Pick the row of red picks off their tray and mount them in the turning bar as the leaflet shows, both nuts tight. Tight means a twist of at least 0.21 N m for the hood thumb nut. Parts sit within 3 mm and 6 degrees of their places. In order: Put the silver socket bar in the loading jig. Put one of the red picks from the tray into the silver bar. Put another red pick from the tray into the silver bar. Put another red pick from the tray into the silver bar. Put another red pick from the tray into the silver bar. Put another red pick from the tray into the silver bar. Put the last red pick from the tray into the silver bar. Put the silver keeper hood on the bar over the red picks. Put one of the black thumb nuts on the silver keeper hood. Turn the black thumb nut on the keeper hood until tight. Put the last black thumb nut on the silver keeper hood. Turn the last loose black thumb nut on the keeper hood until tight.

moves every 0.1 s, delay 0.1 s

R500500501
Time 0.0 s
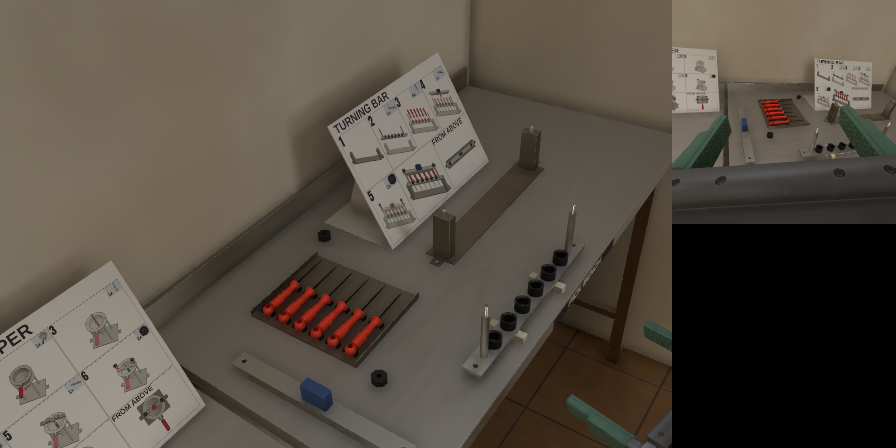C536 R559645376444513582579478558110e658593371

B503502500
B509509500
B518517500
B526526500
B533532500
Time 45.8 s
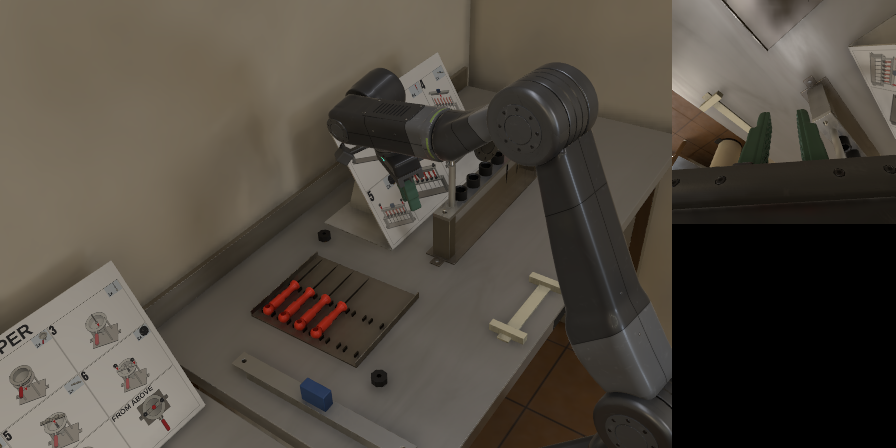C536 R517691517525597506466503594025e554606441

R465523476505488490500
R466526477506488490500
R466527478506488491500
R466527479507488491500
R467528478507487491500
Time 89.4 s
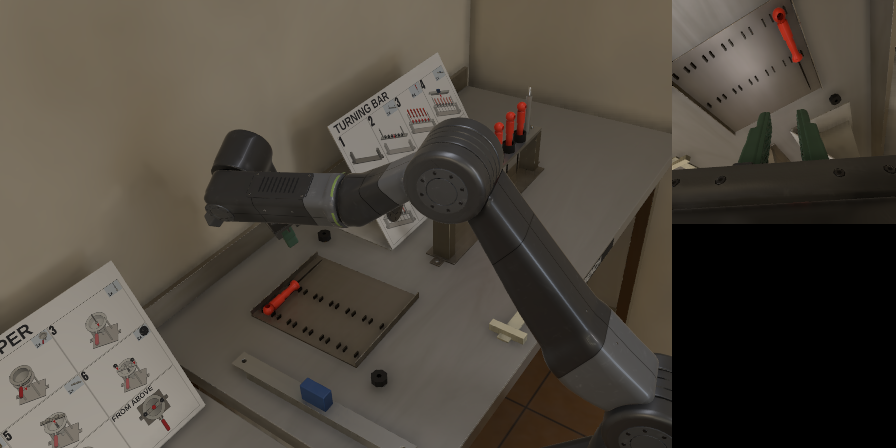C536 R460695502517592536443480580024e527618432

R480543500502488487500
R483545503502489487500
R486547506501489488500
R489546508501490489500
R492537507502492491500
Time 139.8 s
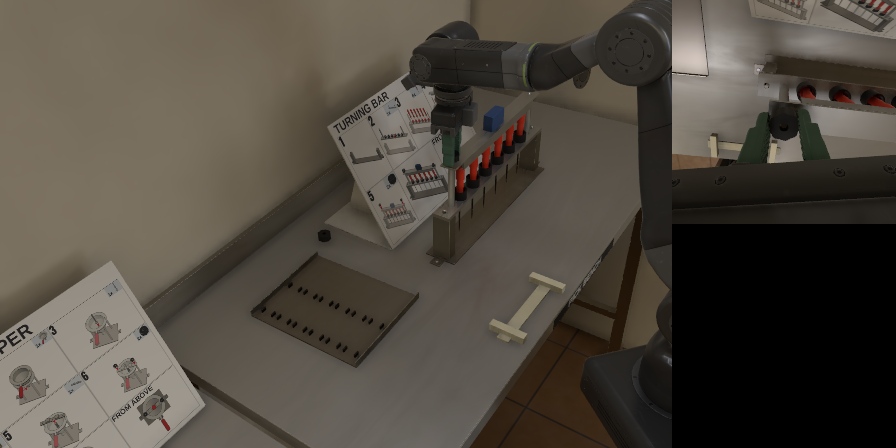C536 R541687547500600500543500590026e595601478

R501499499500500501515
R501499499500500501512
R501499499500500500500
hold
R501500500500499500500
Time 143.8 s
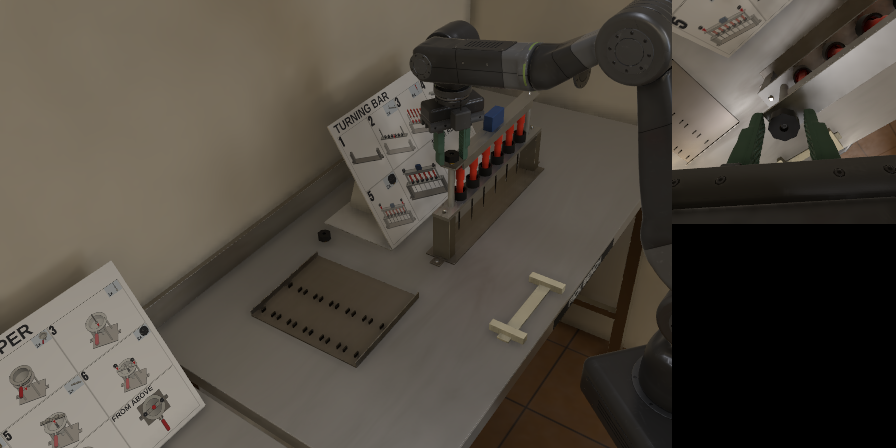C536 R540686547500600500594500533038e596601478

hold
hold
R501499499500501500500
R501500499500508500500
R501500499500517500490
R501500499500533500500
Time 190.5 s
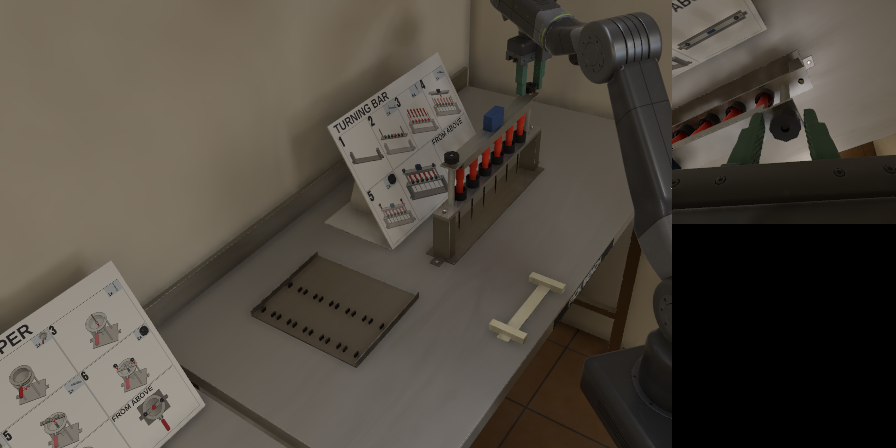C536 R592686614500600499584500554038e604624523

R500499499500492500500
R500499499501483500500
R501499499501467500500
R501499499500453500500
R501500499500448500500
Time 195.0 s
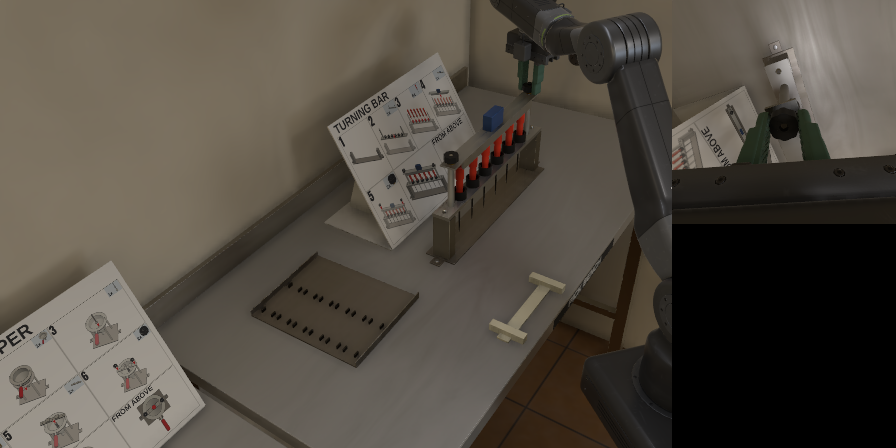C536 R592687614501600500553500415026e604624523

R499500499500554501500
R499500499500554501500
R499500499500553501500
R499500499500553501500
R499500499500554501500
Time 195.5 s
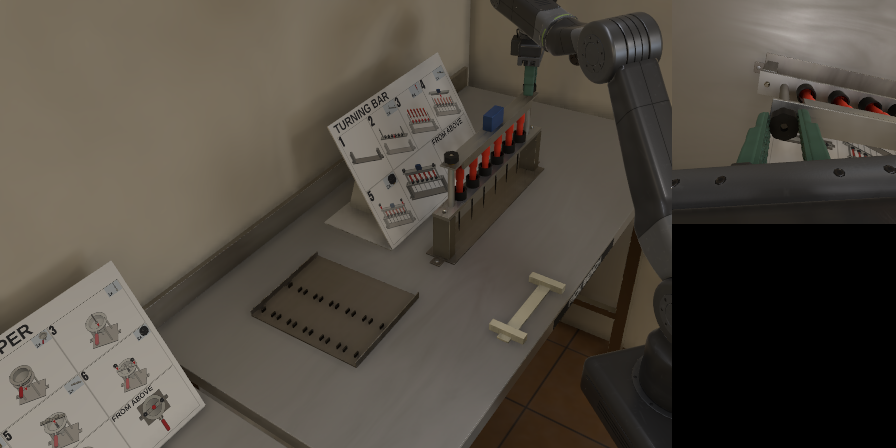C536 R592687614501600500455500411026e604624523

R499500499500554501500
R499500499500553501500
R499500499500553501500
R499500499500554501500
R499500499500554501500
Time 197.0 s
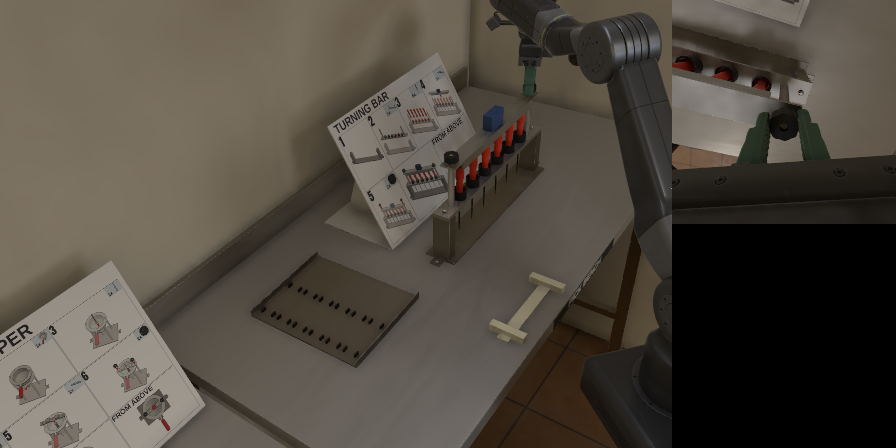C536 R592687614500600499540501592026e604624523

R500499499501550500500
R500499499500530500500
R500499499500510500500
hold
hold
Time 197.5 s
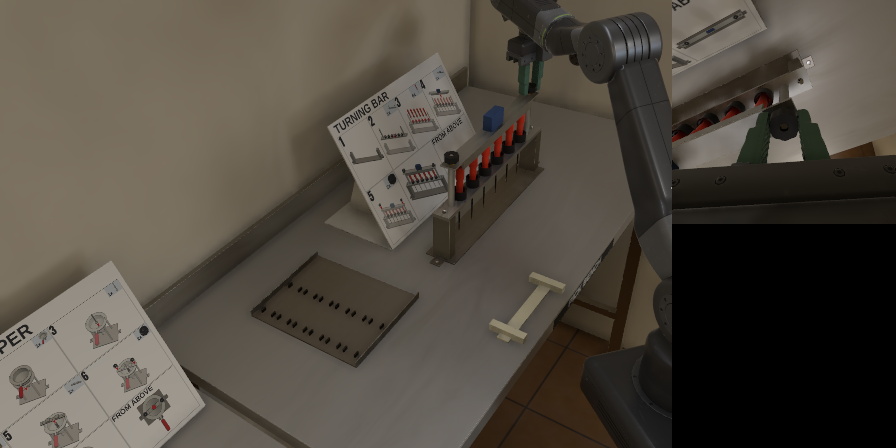C536 R592687614500600499584500554026e604624523

R500499499500500500515
R500499499500500500512
hold
hold
R500499499500499500500
R500499499500492500500
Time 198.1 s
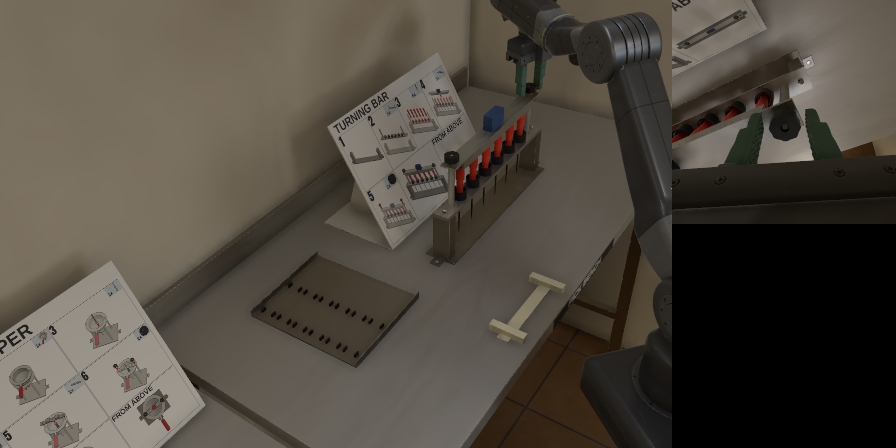C536 R592687614500600499584500555041e604624523

R500499499501483500500
R501500499501467500507
R501499499500453500500
R500499499500448500500
R500499499500447500500
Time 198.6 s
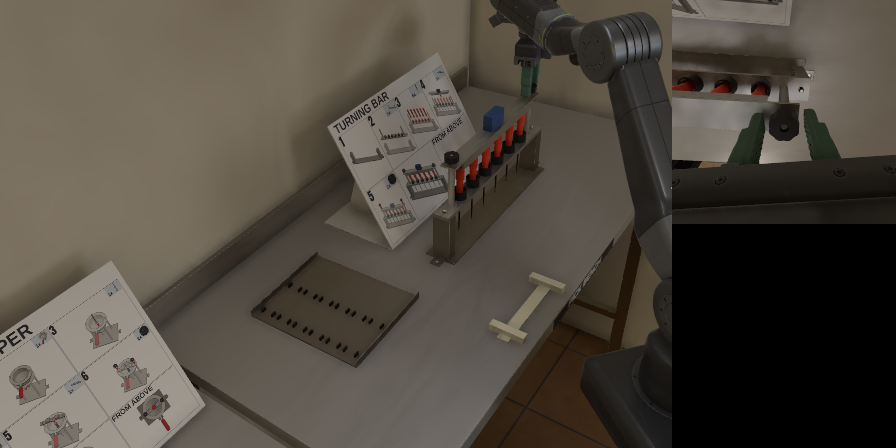C536 R592687615500600500540500592038e604623522

R500499498500447500500
R501499499500446500500
R501499499500446500500
R501500499500447500500
R500500499500447500500
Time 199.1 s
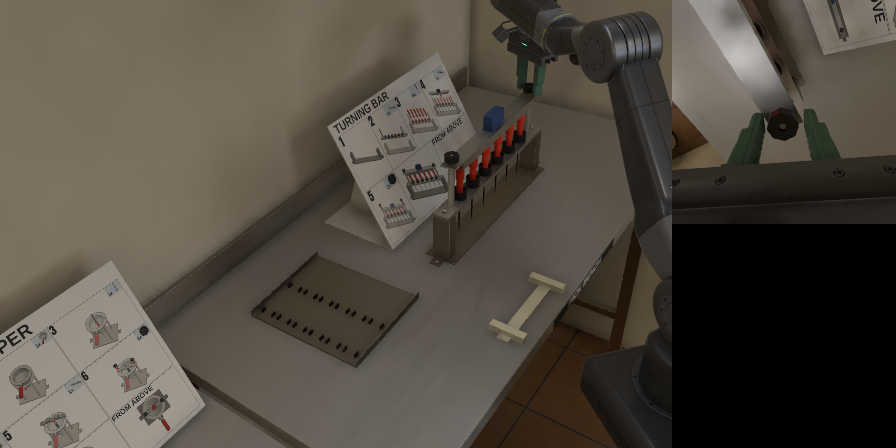C536 R592687614500600500442500581038e604623522

R500499499500446500500
R500499499500446500500
R501499499500447500500
R501499499500447500500
R500499499500446500500
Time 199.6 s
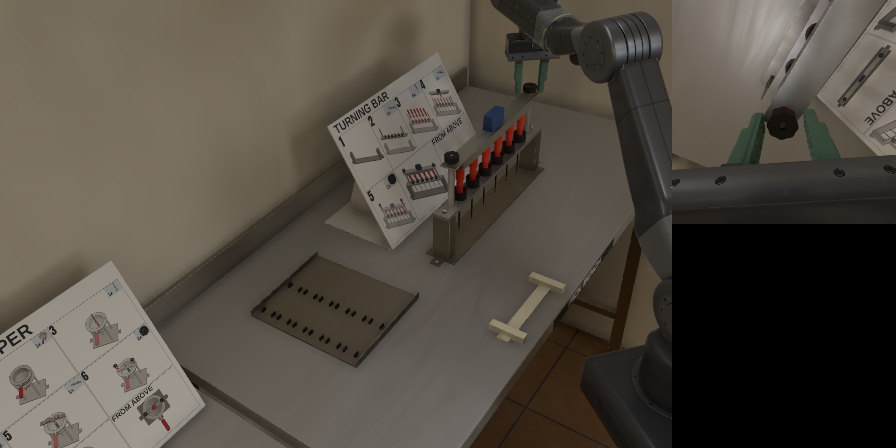C536 R592687615500600500400500492038e604623522

R500499499500446500500
R500500499500447500500
R500500499500447500500
R500499499500446500500
R501499499501446500500
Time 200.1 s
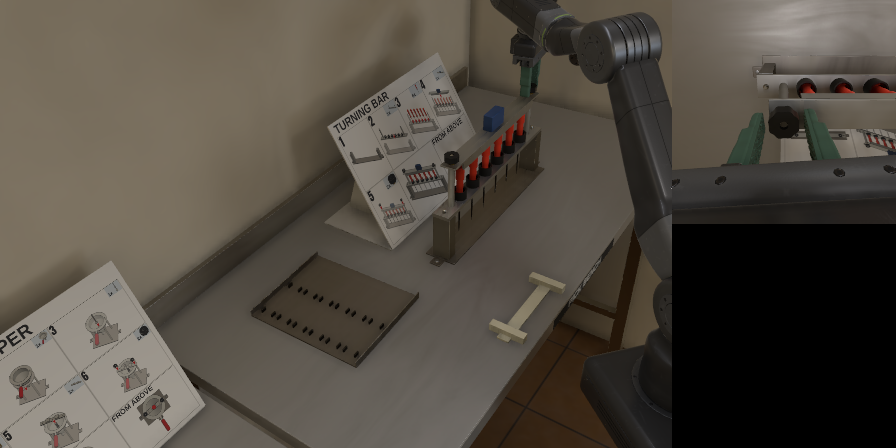C536 R592687614500600500455499410038e604624523

R501499499501447500500
R501499498500447500500
R500499499500446500500
R500499499500446500500
R500499499500447500500
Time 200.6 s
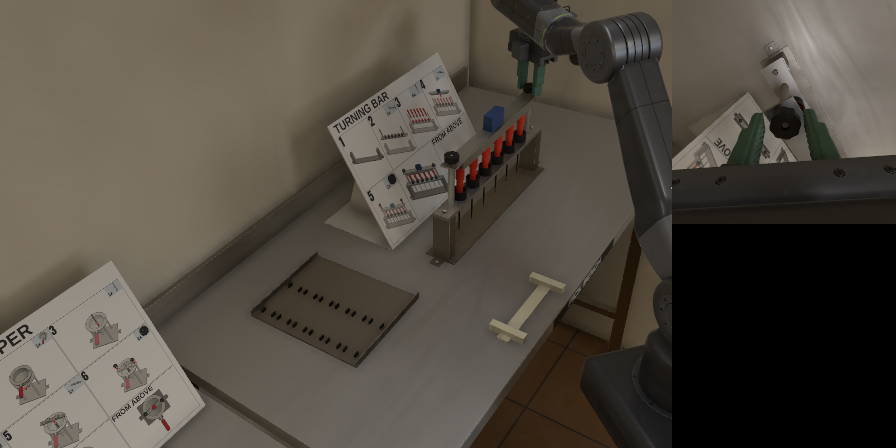C536 R592687614500600500554500416038e604624523

R500499499500447500500
R501500499501450500500
R501500499501469500500
R500499499500490500500
R500499499
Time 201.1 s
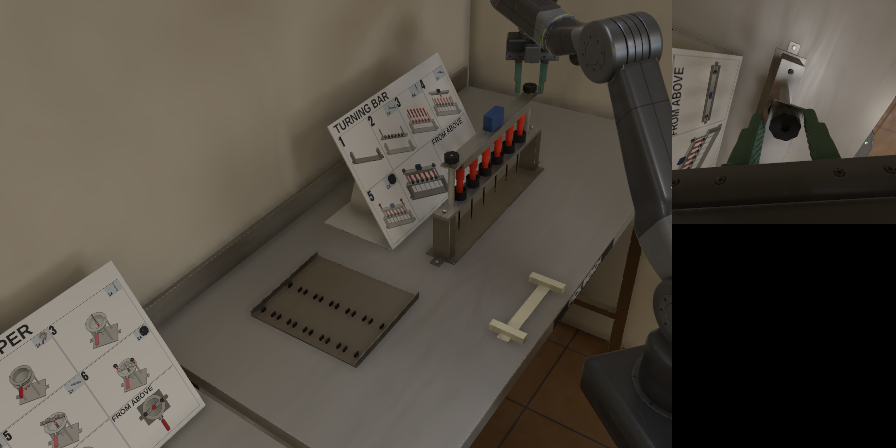C536 R592687614500600500598500479038e604623522

R500499499500500500482
hold
hold
hold
R500499499500501500500
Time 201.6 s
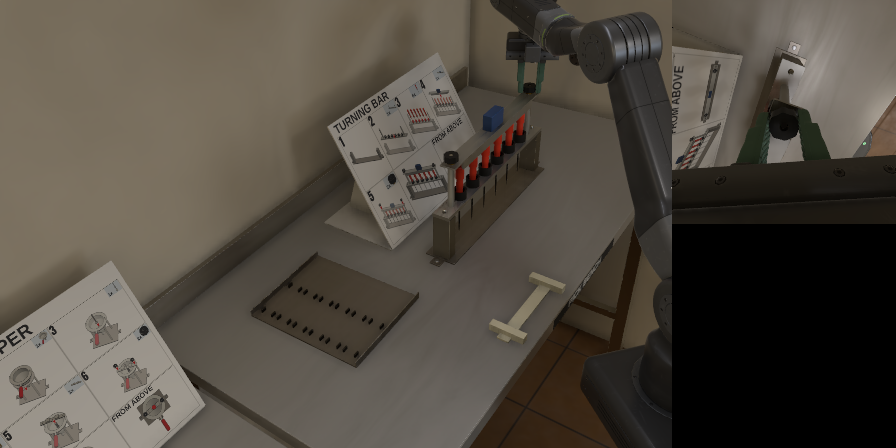C536 R592687614500600500598500479027e604623522

R500500499500508500500
R500500499500518501500
R500500499500533501490
R500500499500546500500
R500500499500552500500
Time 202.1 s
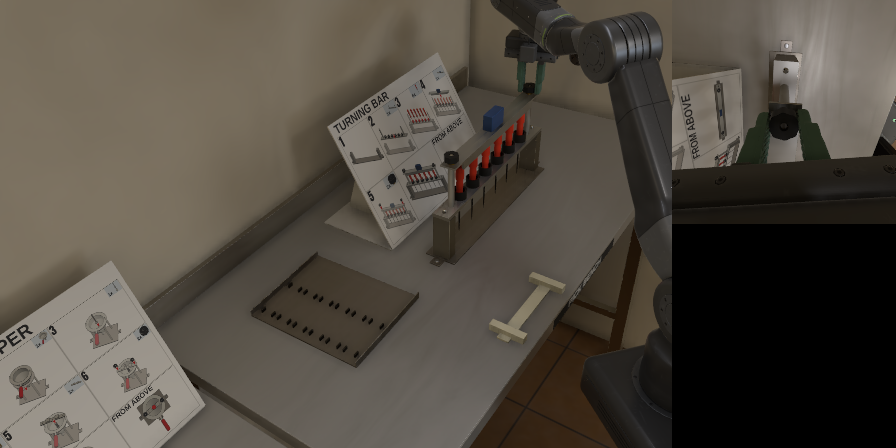C536 R592687614500600500583500444027e604623522

R499500499500554501500
R500500499500554501500
R500500499500553501500
R499500499500554501500
R499500500500554501500
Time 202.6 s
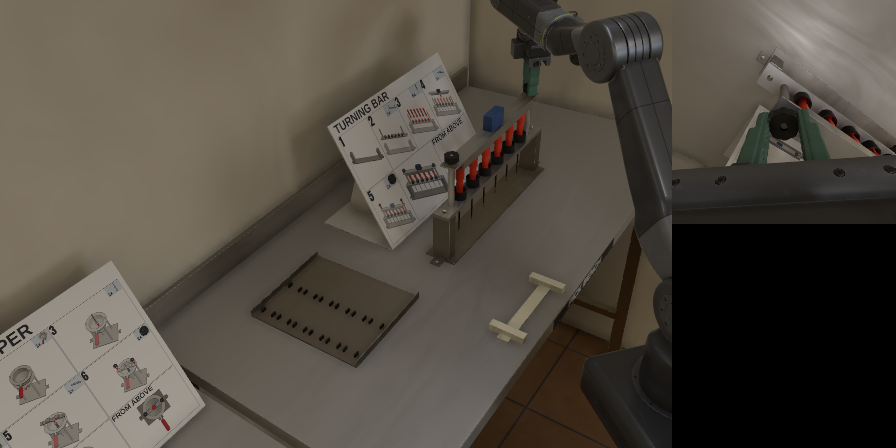C536 R592687614500600500495500400026e604623522

R499500500500553501500
R499500500500554501500
R499500499500554501500
R499500499500553501500
R499500499500554501500
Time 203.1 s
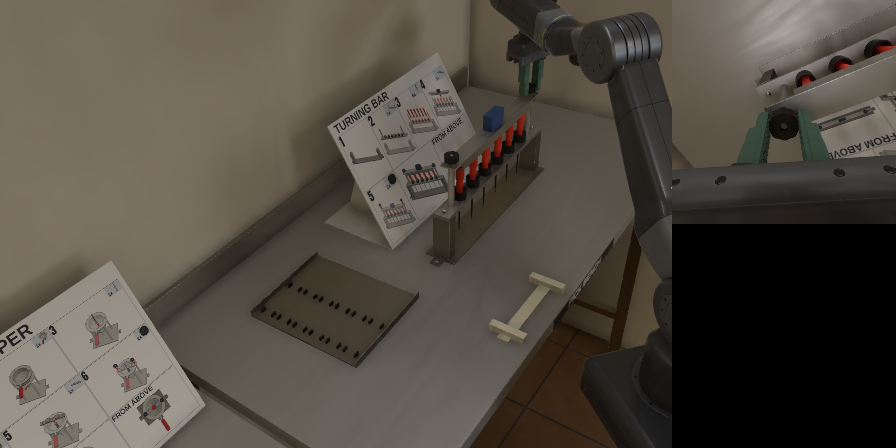C536 R592687614501600500412500453026e604624523

R499500499500554501500
R499500499501553500500
R499500499501553500500
R499500499500554500500
R499500499500554500500
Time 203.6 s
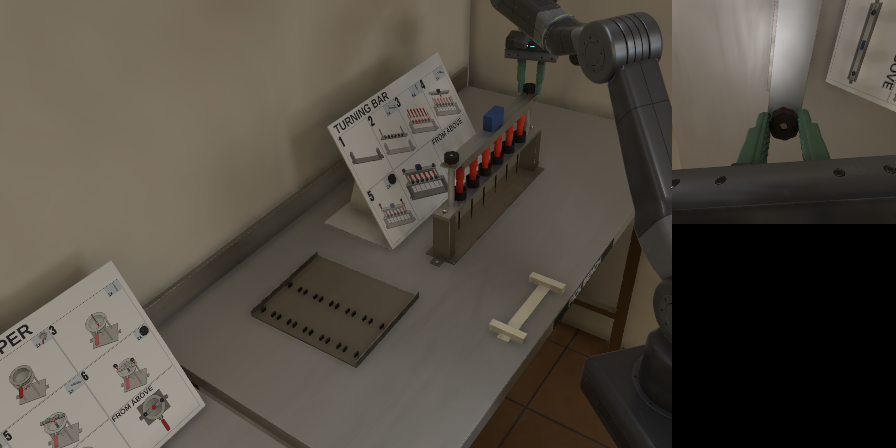C536 R592687614500600500414501552026e604624523

R499500499501554500500
R499500499501554500500
R499500499501554500500
R499499500500553500500
R499499499500553500500
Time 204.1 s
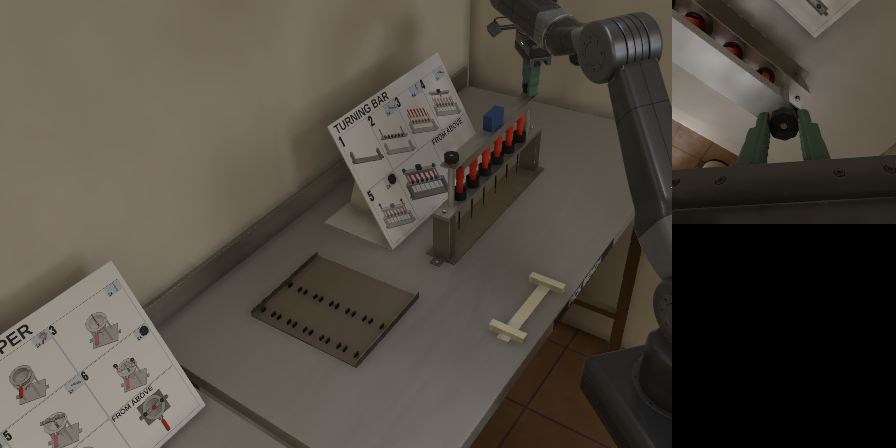C536 R592687614500600499501501600026e604624523

R500499499501554500500
R500499499501554501500
R500499499501550500500
R499499499500531500500
hold
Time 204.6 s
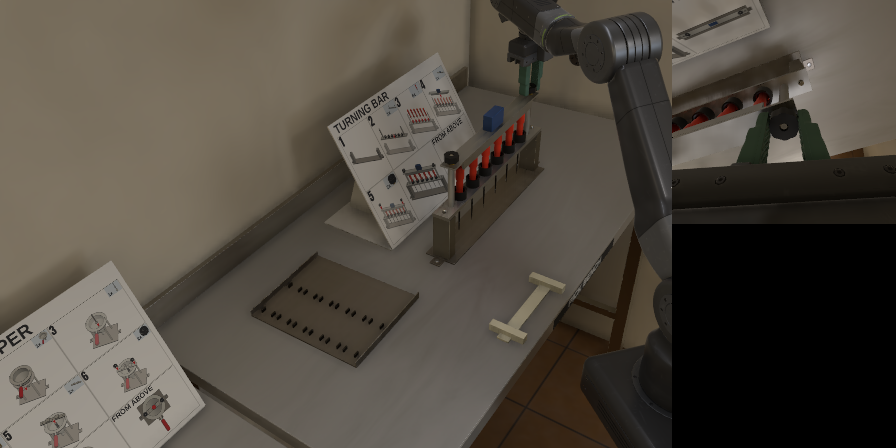C536 R592687614500600500582500557026e604624523

hold
hold
hold
R500499499500500500515
R500499499500500500512
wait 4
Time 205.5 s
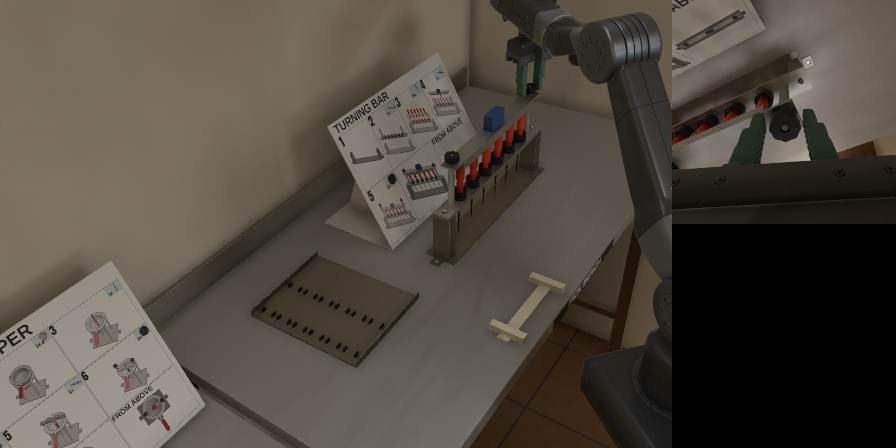C536 R592687614500600499584500554038e604624523

R500499499500496501500
R500499499500488501500
R501499499501476500500
R501499499501462500500
R500499499500453500500
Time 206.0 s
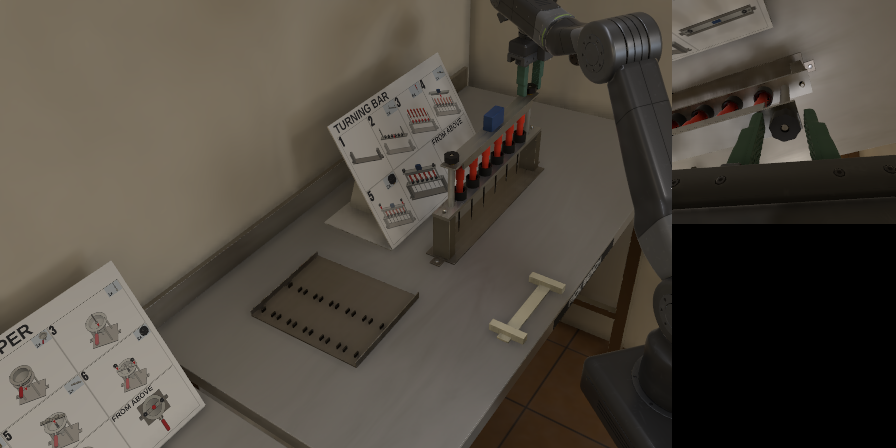C536 R592687614500600500572500569038e604623522

R500500499500451500500
R500500499500451500500
R501499499500451500500
R501499499500450500500
R501499499500450500500
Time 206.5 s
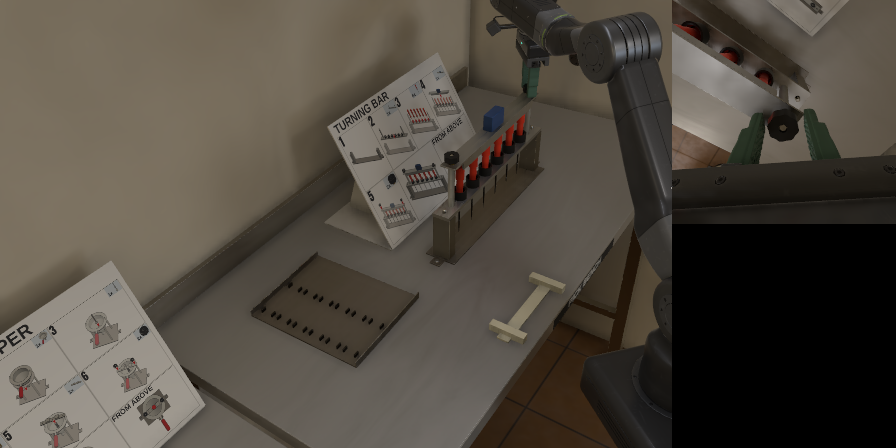C536 R592687615500600500488500599038e604624523

R500499499500451500500
R500499499500451500500
R500499499500450500500
R500499499500450500500
R500500499500451500500
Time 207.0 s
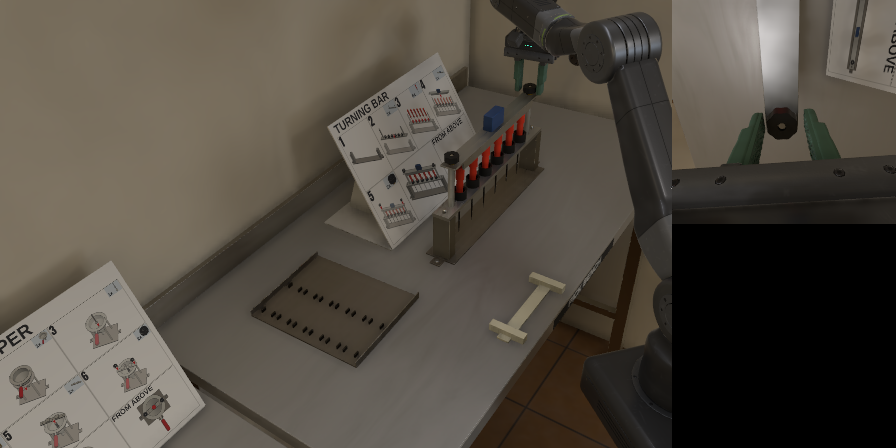C536 R592687615500600500412500547038e604624523

R501500499500451500500
R501499498500451500500
R501499498500451500500
R500499499500450500500
R500499499500450500500
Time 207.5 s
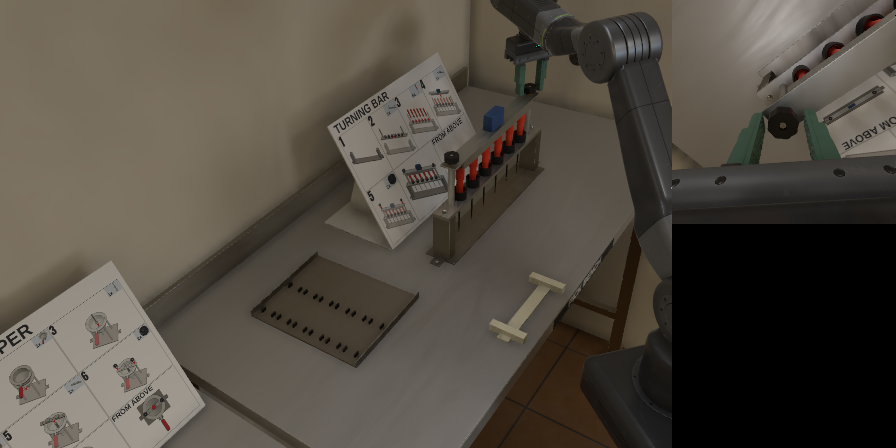C536 R592687614500600500410500456038e604623522

R500499499500451500500
R500499499500451500500
R500500499500450500500
R501500499500450500500
R501499499500451500500
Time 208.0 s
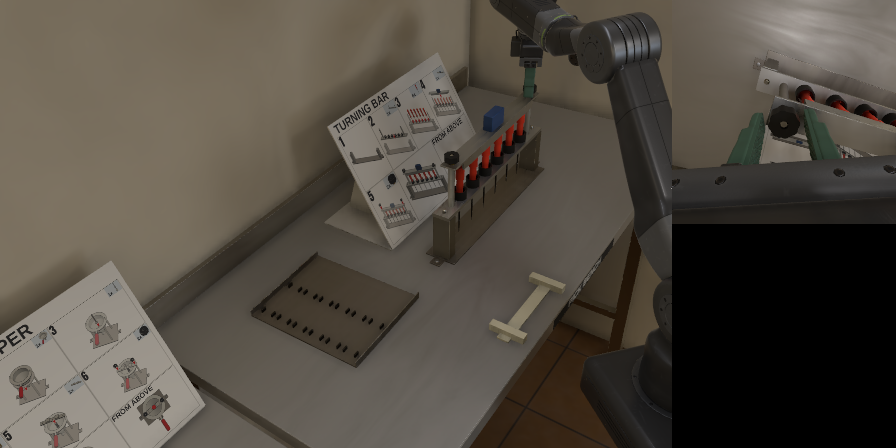C536 R592687614500600500484500401038e604624523

R500499499500451500500
R500499499500462501500
R500499499501482501500
R501499499501496500500
hold
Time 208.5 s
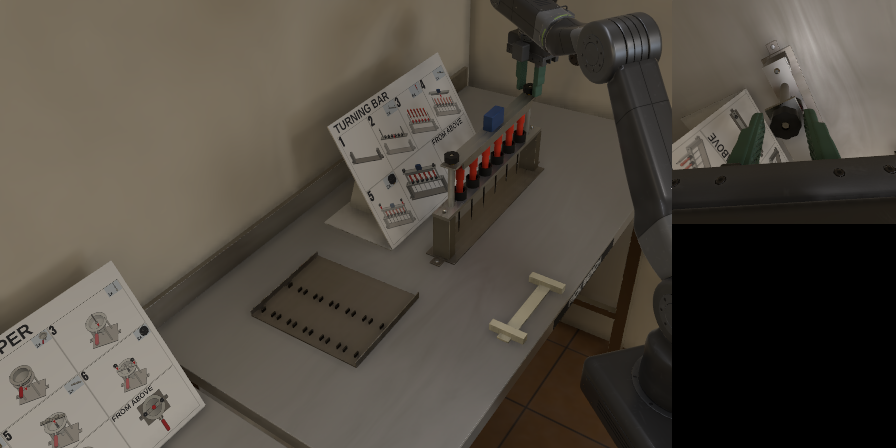C536 R592687614500600500554500416038e604623522

R500499499500500500482
hold
hold
hold
hold
hold
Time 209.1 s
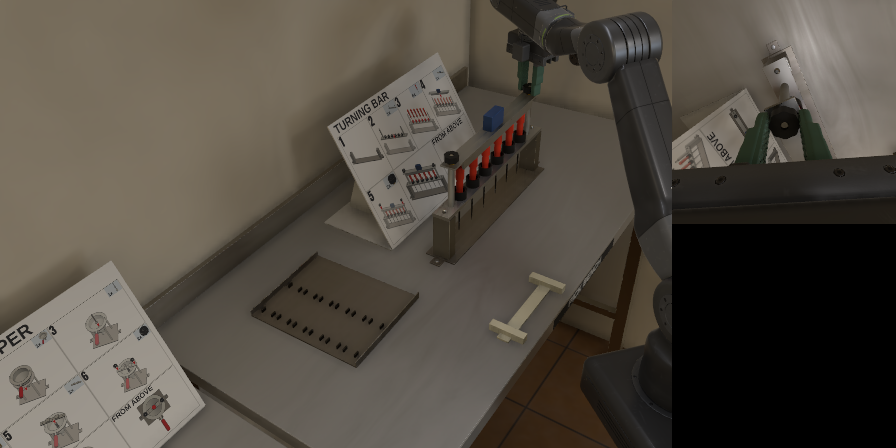C536 R592687614500600500554500416027e604623522

R500500500500505500500
R500500500500512500500
R500500499500524500490
R500501499500541500500
R500501499500551500500
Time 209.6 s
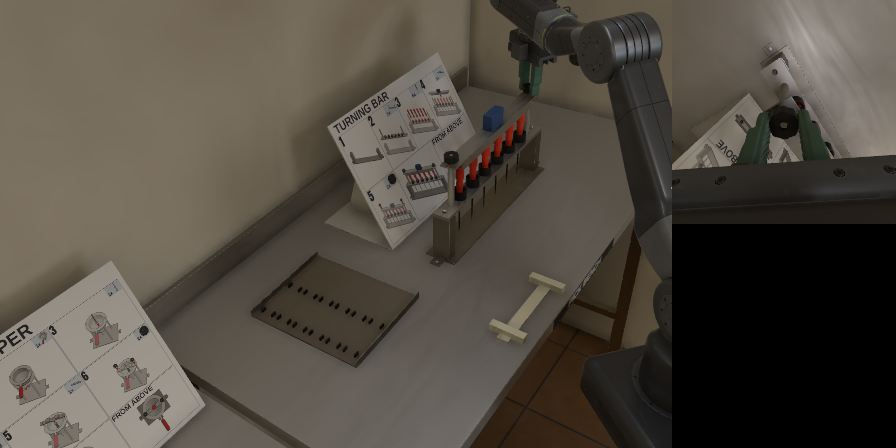C536 R592687614500600500536500407026e604623522

R500500499500553500500
R500500499500554500500
R500500499500554500500
R500500499500553501500
R500500499500553501500
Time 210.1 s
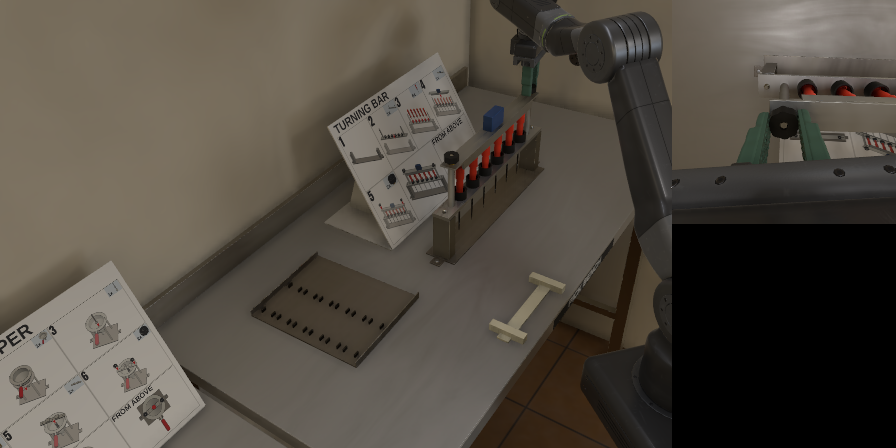C536 R592687614500600501440501420026e604623522

R500500499499554501500
R499500499499554501500
R499500498500554501500
R499500498500554501500
R499500499500554501500
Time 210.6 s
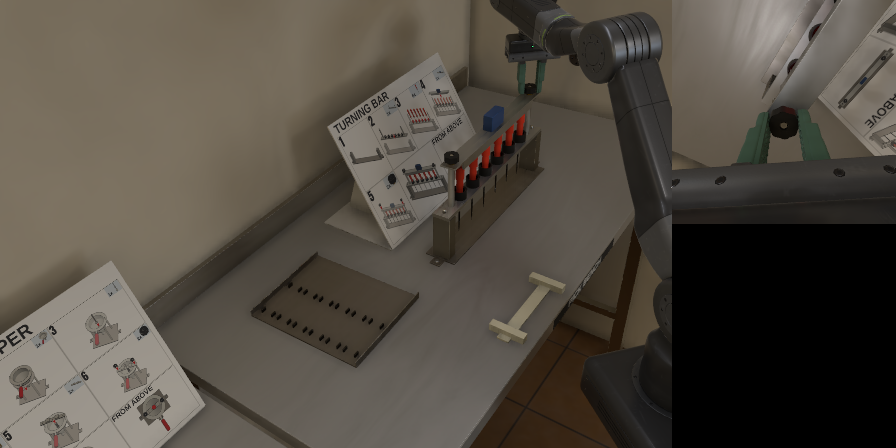C536 R592687615501600500401501510026e604623522

R499500499500553501500
R499500499500553501500
R498500499500554501500
R498500499501554501500
R498500499501554501500
